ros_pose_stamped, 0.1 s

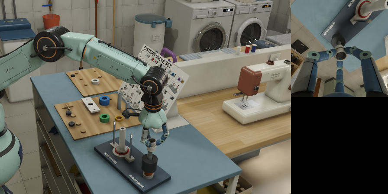R 490 -400 180, 8 8 -99, 86 50 11, 24, tips 0 -16 144, 20 11 147, -17 11 146. Base. Camera -4 -1266 902, 41 78 -48, 90 -43 6
pose: {position: {x: 0.4902, y: -0.4000, z: 0.1801}, orientation: {x: 0.499, y: 0.865, z: 0.054, w: 0.017}}
gripper: {position: 0.0235}
thumb: {thumb_x: 0.0000, thumb_y: -0.0163, thumb_z: 0.1442}
index: {index_x: 0.0198, index_y: 0.0110, index_z: 0.1465}
middle: {middle_x: -0.0172, middle_y: 0.0108, middle_z: 0.1459}
base: {forward: 0.0000, left: 0.0000, turn_left: 0.000}

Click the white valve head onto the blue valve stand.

pose: {position: {x: 0.4901, y: -0.3994, z: 0.1788}, orientation: {x: 0.499, y: 0.865, z: 0.058, w: 0.019}}
gripper: {position: 0.0085}
thumb: {thumb_x: 0.0000, thumb_y: 0.0046, thumb_z: 0.1324}
index: {index_x: -0.0102, index_y: -0.0065, index_z: 0.1255}
middle: {middle_x: 0.0112, middle_y: -0.0066, middle_z: 0.1252}
base: {forward: 0.0000, left: 0.0002, turn_left: 0.000}
